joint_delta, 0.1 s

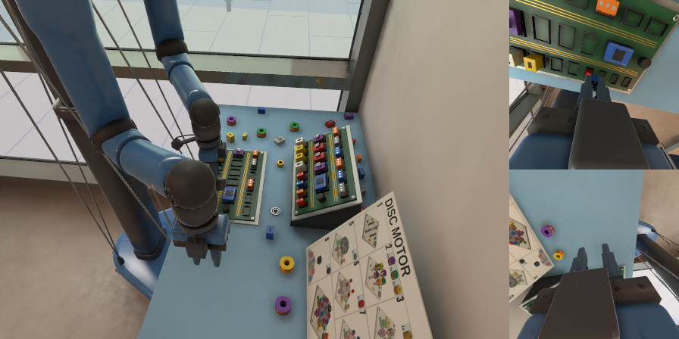R joints 40 -5 116 0 -112 50, 323 -418 189, 0 0 -100, -100 1 0, 30. L joints -59 -2 93 0 -91 64, 256 -81 77, 1 0 -100, 8 -100 0, 11. Torso joints 830. Base. Camera 452 -716 761, -8 69 -72, 99 10 0

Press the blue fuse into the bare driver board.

R502500499501500498500 L499501499499499501489 B500500479
